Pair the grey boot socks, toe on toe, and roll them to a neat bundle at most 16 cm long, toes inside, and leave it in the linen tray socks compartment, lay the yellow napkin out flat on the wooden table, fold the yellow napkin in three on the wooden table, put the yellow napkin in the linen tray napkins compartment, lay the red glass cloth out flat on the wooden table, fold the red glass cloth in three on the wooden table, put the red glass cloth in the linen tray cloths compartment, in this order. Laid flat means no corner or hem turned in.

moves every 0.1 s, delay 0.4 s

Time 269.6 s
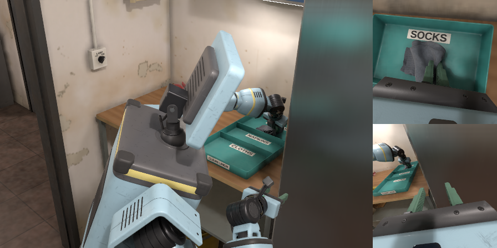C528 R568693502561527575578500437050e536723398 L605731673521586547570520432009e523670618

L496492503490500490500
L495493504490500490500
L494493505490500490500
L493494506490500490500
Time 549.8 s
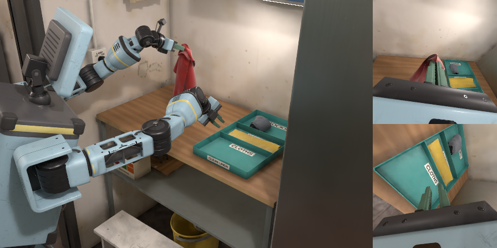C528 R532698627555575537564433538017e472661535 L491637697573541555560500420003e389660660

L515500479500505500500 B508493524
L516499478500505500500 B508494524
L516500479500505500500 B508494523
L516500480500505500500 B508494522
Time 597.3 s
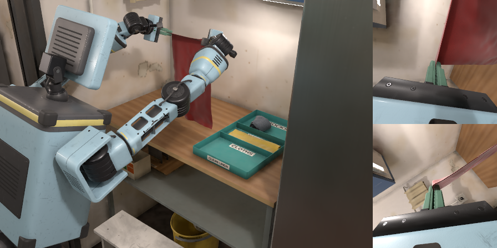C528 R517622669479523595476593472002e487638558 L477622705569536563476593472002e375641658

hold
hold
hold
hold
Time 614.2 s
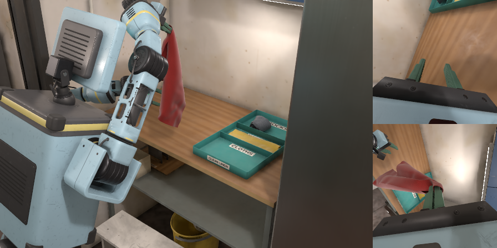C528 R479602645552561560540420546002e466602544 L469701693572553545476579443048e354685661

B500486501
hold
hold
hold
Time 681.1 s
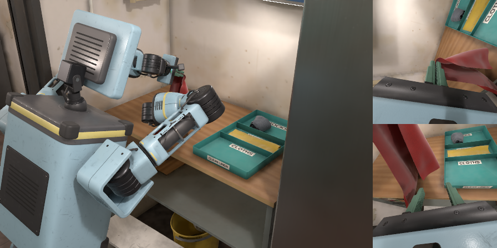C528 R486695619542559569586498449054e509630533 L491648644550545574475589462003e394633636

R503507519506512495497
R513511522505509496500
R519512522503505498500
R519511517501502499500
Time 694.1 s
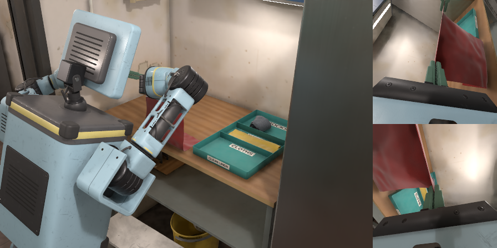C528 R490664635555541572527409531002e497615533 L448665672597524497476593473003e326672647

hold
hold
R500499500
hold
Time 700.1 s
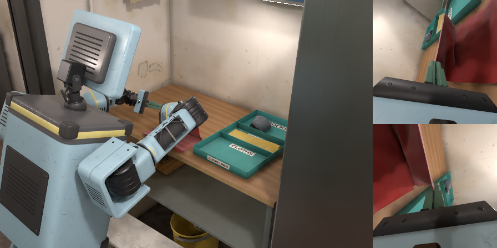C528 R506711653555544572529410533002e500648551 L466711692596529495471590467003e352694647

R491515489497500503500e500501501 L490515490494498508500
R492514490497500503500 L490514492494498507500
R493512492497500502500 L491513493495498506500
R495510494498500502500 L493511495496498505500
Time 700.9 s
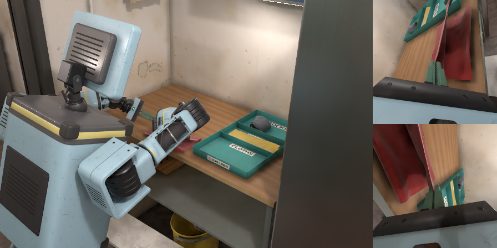C528 R497722643551554567536416540002e501650551 L457723682589545493457576451003e342690648

R500502499 L498502500499499502500
R499505497500500501500 L496504498498499503500
R497507495499500501500 L494507496497499504500
R496509495 L493509494496499505500
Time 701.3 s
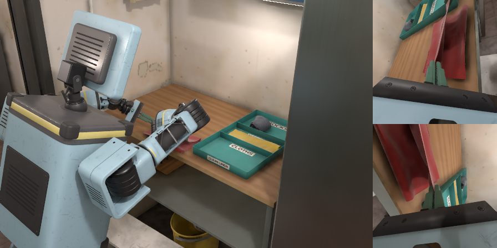C528 R496724642550555566536417542002e501651551 L456725681587548492455574449003e341689648

R495511494499500501500 L492510493495499505500
R494512493499500501500 L491511492495499506500
R495510492 L491510492496499506500
R495509493499500500500 L491508493496498505500
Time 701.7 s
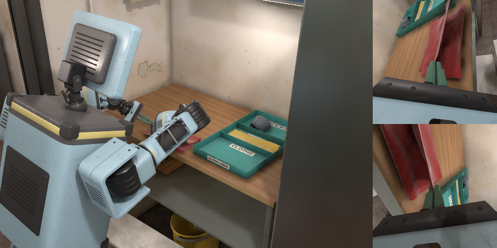C528 R495726641550556566537417542002e501652551 L454727679585552491452569446003e340689648

R496507495499500501500 L493507494497499504500
R497505496 L495505496498499504500
R499503498
hold
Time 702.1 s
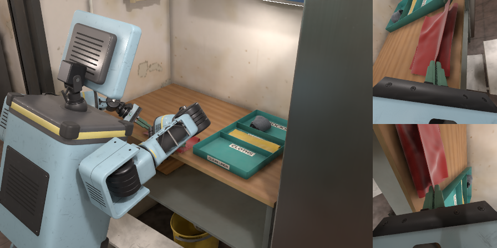C528 R493731638549557565538418543002e501654551 L451732676581557489448562441003e339687648

hold
L499500501500500500500
hold
hold
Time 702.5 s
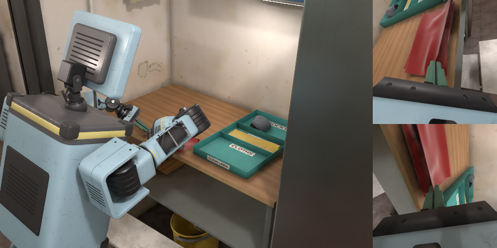C528 R492733637549558565539419543002e501655551 L450733674579560488447558439003e338686648

R501499500500500500514 L500500502500500500506
R502498501500500500516 L501499502500500500516
R502496502 L502497503
R500494501 L502495503
R496491495e499490499 L494492503
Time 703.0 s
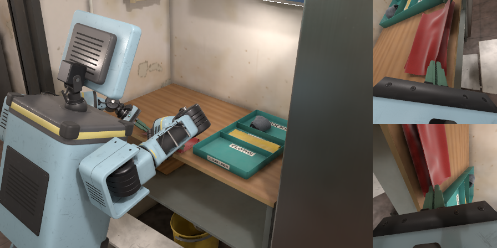C528 R492733637549558565539419543002e501655551 L450733674579560488447558439003e338687648

R492489489 L486489504
R489487487 L482487503
R489488487499500501505 L484488500500499501504
R492488490496501503500 L489487498502497505500
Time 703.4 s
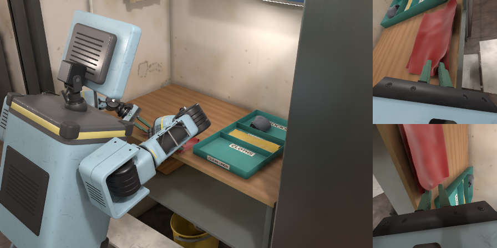C528 R492732637549558565538419543018e502654551 L450732675579560488447558439019e338686648

R493488493493501506513 L493486495505494509508
R494488496492500507500 L496487494506493509500
R495490497492500506505 L496489495505494508505e498482502
R497493499494500505500 L497492496503495507500
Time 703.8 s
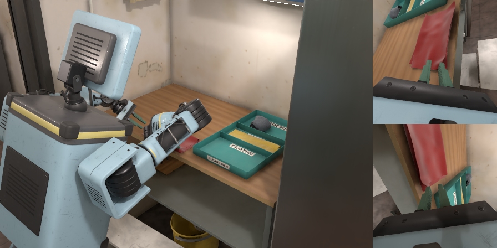C528 R489727633549558565539419544018e502649549 L444728676579560488447558439019e332683647

R498495500496500504500 L498494498503496505500
L499497498
hold
hold
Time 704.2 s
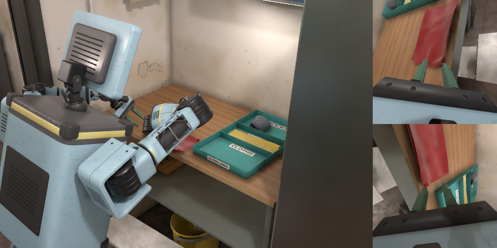C528 R485721630544569557546428552036e503643547 L441722674571570500445556438036e330675648

hold
hold
hold
hold
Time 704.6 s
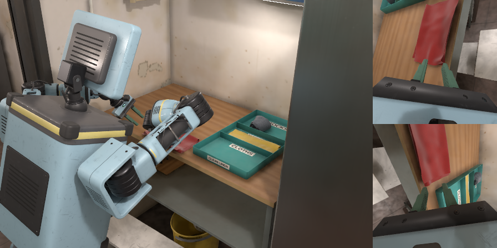C528 R485720630541573555548432554036e503642546 L440720673568573504445555437036e330673648

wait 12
R501500502498500501505 L501501500501498503505
R502500505497500502514 L503501500502497505514
R503501507495501503500 L505501499503496507500
R503503507494501505511e496501504 L506503499504495509511
R502504508494500506500 L507505498505493511500
R502506509493500506510 L508507497506493513510
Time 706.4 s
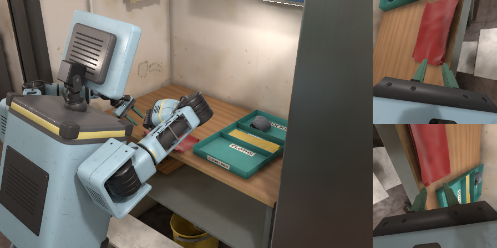C528 R485720630540574554549433556048e503642546 L441720673566575506445554437044e330673649

R501509508492500506500 L509508497506493513500
R500510507493500506511 L509509498506492512511
R498511506493500506500 L508511498505493512500
R497514505493500506511 L508513497504494512511
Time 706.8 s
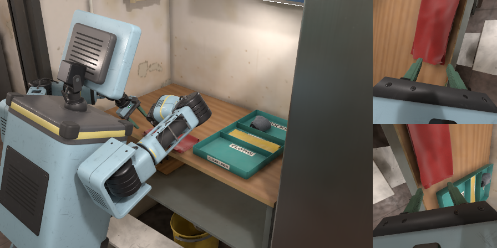C528 R486722634535581546554442561068e502643548 L443722672554583516442550435068e337671650

R496518505495500504500 L509518496502496508500
R496522504496500503500 L508523495499498504500
R496524502 L505525497498500502500
R498521501499500501500 L502522499498501501500
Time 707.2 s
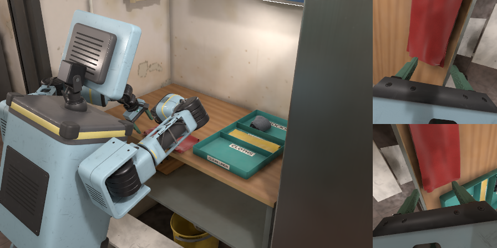C528 R486726636528588538558453566082e500648551 L447725672537589527441545433082e350670652

R500517500 L500517500499500501500
R500512500 L500512499500500500504
R500506500
L500502500500500500500
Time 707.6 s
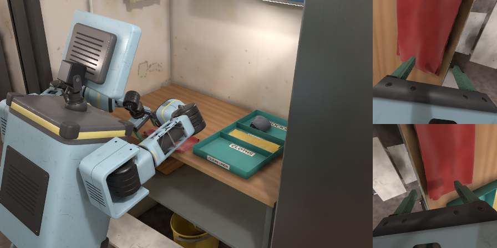C528 R484735638524592532561461569093e498656554 L450735670528592528440540431093e358673652

L500500500500500500497
hold
hold
hold
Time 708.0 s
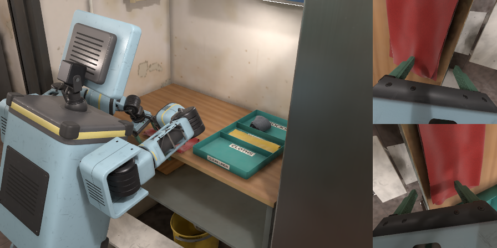C528 R484740638523592531561461569093e497659555 L450740670528592527439539431097e359676652

hold
R500502500 L500502500
R500504500 L500504500e501498500
R498505498 L499506498
R497504496 L497504496
R495503494 L494503493
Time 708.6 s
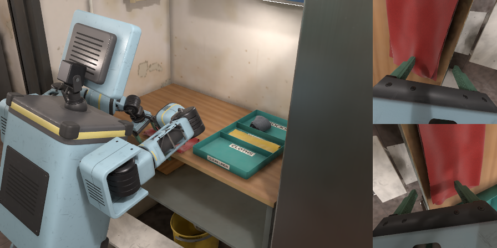C528 R484740638523592531561461569093e497659555 L450740670528592527439539431094e359676652

R493501493 L492501492
R493500492 L491501490
R493500492 L491501490
R493501492 L492501490
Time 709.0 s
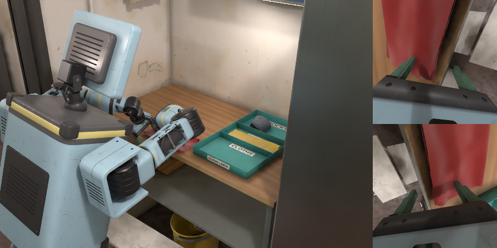C528 R484742637523592531561461569093e497660555 L450742669528592527439539431094e359676652

R493501492 L492501491
R494500493499501500500 L492500491
R495500493e498494501 L493500492
R496500495 L495500494
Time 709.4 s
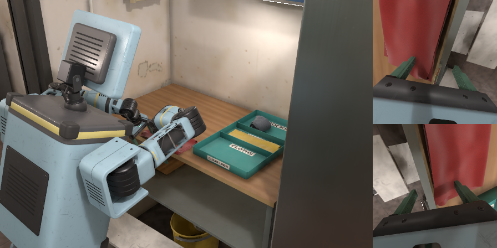C528 R481742634523592532560461569093e498658554 L446742665528592527439539431094e355676652

R497501497 L496500495
hold
hold
R501500500
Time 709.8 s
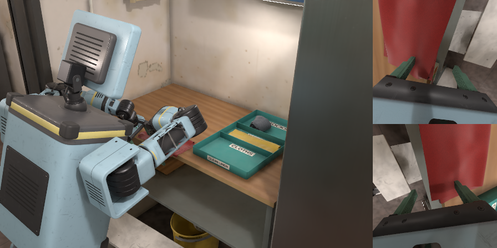C528 R478742631523592532560460569093e499656553 L443742662528592527440539430094e352676652

hold
R501500500499501500496 L501500500501501500495
R502499502501501498500 L502499501502501498500
R503498503503501497484 L503498502504501496485
R503497504505501495500 L504496503507501494500
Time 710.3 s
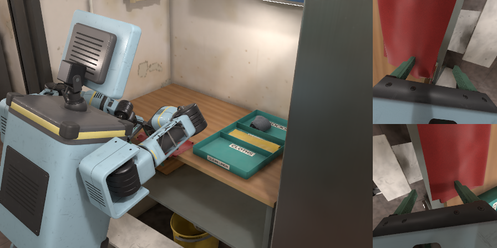C528 R477742630523592532560460569093e499656553 L442742660528592527440538430094e351676652

R504496504508501492483 L504496504509501492483
R504495504509501491500 L503494504511501490500
R503495502510501490478 L502494503512500490479
R502494501511501489500 L502494500513500490500
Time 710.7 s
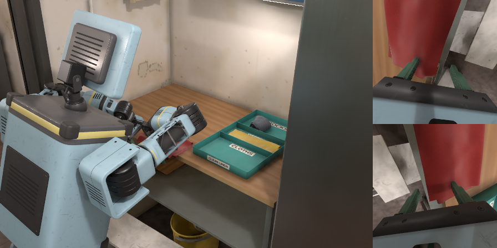C528 R477742630525590535559457568077e499655553 L442742661530591529441542431077e351676652

R500495501510501490477 L502494500513500490477e492506498
R500496502508501492500 L502495501510500491500
R501496503506501494482 L503496502507500494490
R502498503504501495500 L503498502506500496490
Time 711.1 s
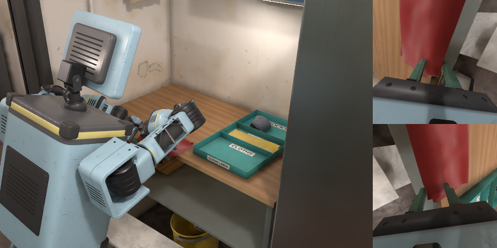C528 R479739632538578549552438559041e497653554 L444740662543579544448561440042e346679651

R502498502503501496495 L503497502505500497491
R502499502 L502498501503500498493
R504500503501502498500 L502499502503500499500
L502501503
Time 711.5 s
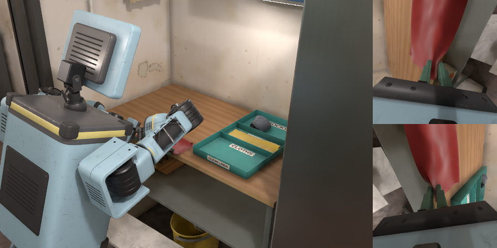C528 R479737632546567559544426550009e496653555 L444738663551568553456573448013e343681650

hold
hold
R504496504 L502495503501500500490
R505490504 L503489503
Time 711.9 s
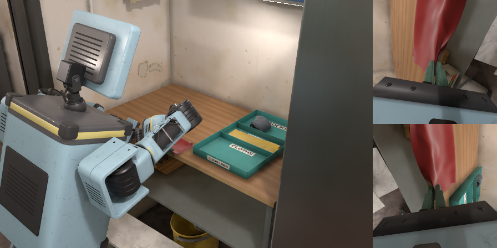C528 R479736632548564561542423548005e495653555 L444737663553565555458576451006e343682650

R506484505499502500490e499486498 L505481505
R506480505498502501500 L506476506
R507476507 L506474506500500500500
R509473509498501500500 L508472508e505483503
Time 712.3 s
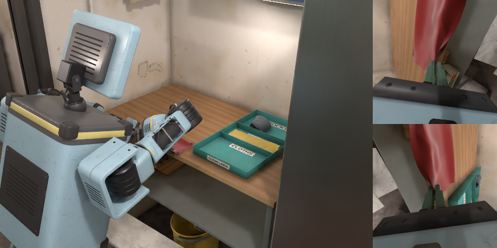C528 R479736632548563561542423548004e495653555 L444737663553565555458576451005e343682650

R511474511497501501500 L511472511500501501500
R513475513 L512474512
R514476515 L513476513499501501500
R514477516498502501500 L514477515
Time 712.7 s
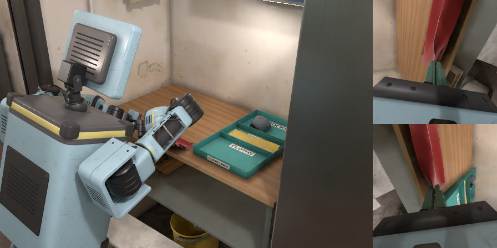C528 R482726635547564561542423548004e496647554 L447726666552565555458576450003e343678651

R515478516 L515476516
R516478516e496493500 L515477516500500500500
R516478516498501501500 L516477515500500501500
R515478516 L516476514500501501500
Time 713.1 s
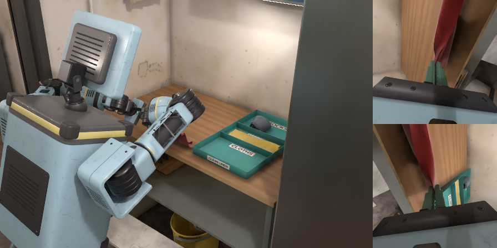C528 R487715641547565559543424549004e496641551 L452715672551567554456575450003e347672652

R515480514 L516478513
R516477512499501501500 L516476512500500500500
R517477507 L517475506
R519477501499501500500 L518476500
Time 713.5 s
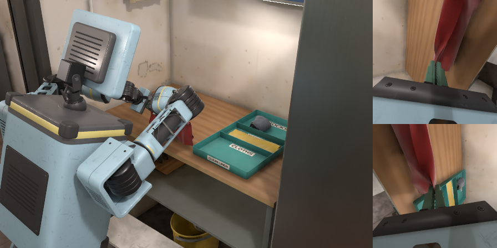C528 R494705648546567558544426550004e496638551 L459705679551568553456573449003e353667652

R521479494 L521478493501501500500
R523482489 L522481489
R524487486 L524486486
R525492484 L525490484
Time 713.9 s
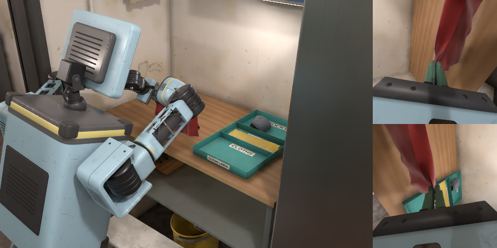C528 R501695652545568558545426551004e496637550 L465696683550569553456573448003e360662652

R525495482 L525494482
R525497481e513494482 L525495481e525493494
R525499481 L525496480
R524499480 L524497480
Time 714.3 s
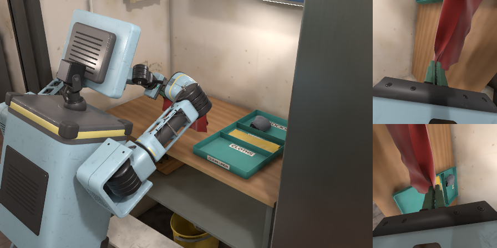C528 R509688648546567558544426551004e502634544 L474689679550569553455573448003e370659651

R523498481 L523496481
R520501483 L519499483
R515501487 L515500486
R510501491 L510499490
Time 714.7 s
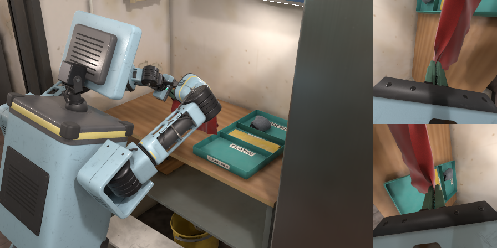C528 R521687640545567558544426551004e509632535 L486687671550569553455573448003e381657648

R505502495 L505499495
L502500498
hold
hold
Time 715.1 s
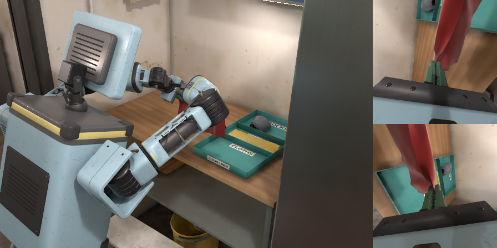C528 R528686634546567558544426551004e514631527 L493687665550569553455573448003e390656645

hold
hold
hold
hold
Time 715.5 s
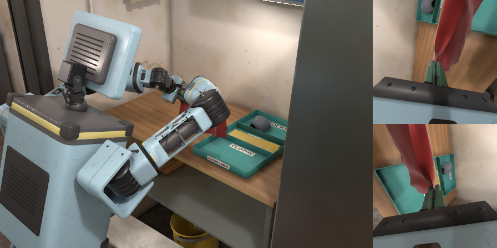C528 R530686632545568558544426551004e515631526 L495687663550568553455573448003e391656644

hold
hold
hold
hold
hold
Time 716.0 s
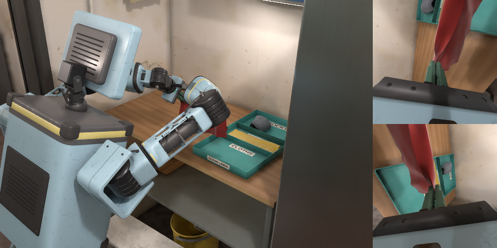C528 R530686632546568558544426551004e515631526 L495687663550568553455573448003e391656644

hold
B500497500
B500492500
B500486500
B500481500
B500476500
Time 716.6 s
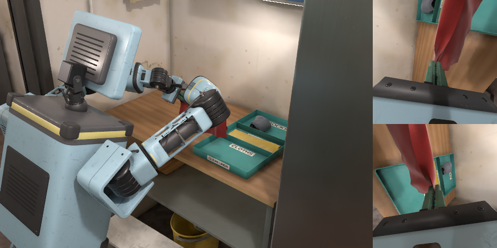C528 R530686632546568558544426551004e515631526 L495687663550568553455573448003e391656644

B499471501
B499468501
B499466500
R501501499 B500465500
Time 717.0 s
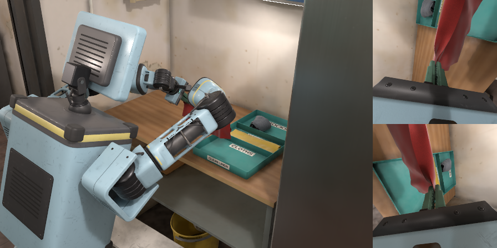C528 R535686628546568558544426551004e519631523 L500687659550568553455573448003e395656641

B500465501
B500466501
B499469500
B499472500
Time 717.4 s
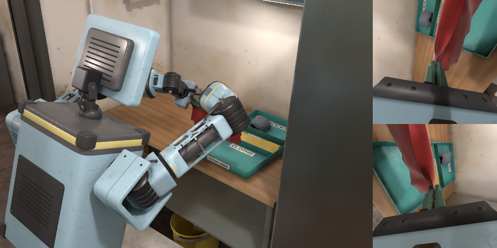C528 R545686618545568558544426551004e529631514 L510687649550568553455573448003e405656631

B500476500
B500480500
B500485500
B500491500
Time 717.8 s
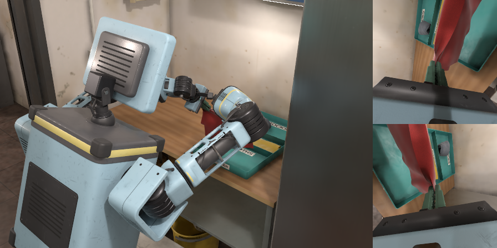C528 R556686609545568558544426551004e540631504 L521687640550568553455573448003e416656621

hold
hold
hold
hold
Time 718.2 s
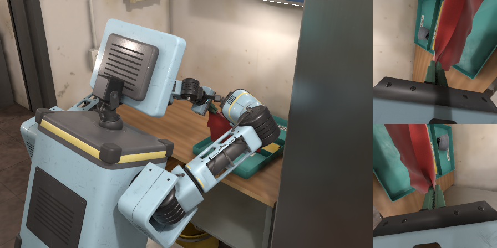C528 R562686604545568558544426551004e547631498 L527687634550569553455573448003e423656615

hold
hold
hold
hold
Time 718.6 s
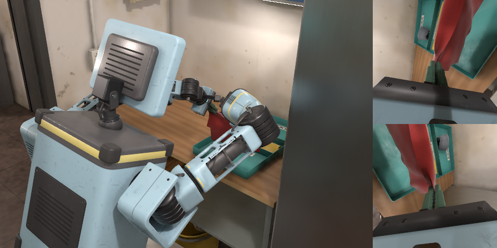C528 R562686604545568558544426551004e547631497 L527687635550568553455573448003e423656615

R500500500500500500500 L500500500500500500500
hold
hold
hold
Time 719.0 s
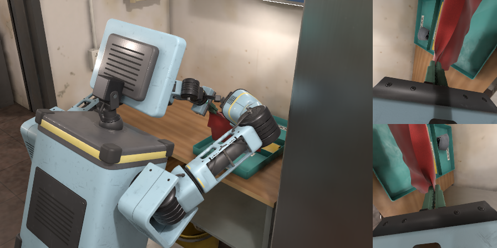C528 R562686604545568558544426551004e547631497 L527687634550568553455573448003e423656615

hold
hold
hold
hold
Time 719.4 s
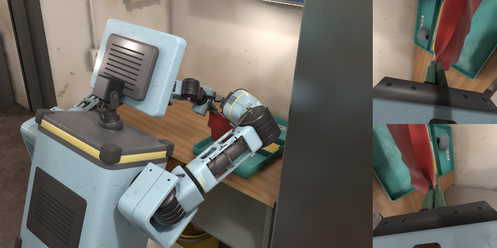C528 R562686603545568558544426551004e547631497 L527687634550568553455573448003e423656615

hold
R502500503 L503500504
R505500507 L506500508
R508500512 L509500512
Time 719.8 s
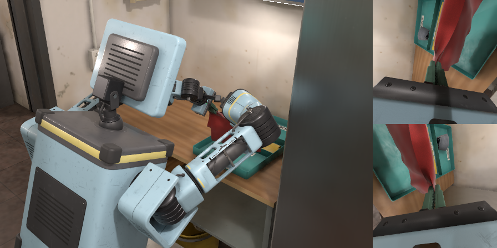C528 R562686603545568558544426551004e547631497 L527687634550568553455573448003e423656615

R511500515500501500500 L512500515
R514500517 L514500518
R515501518 L516500519501501500500
R516501519499500500500 L517501520
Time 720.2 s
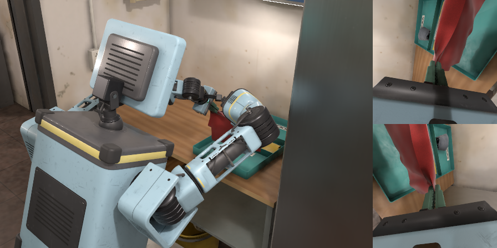C528 R563686606545568558544426551004e547632498 L529687637550569553455573448003e424656614

R516503519 L517502520
R516505519 L517504519
R516508518 L516508517
R512513512 L511513512
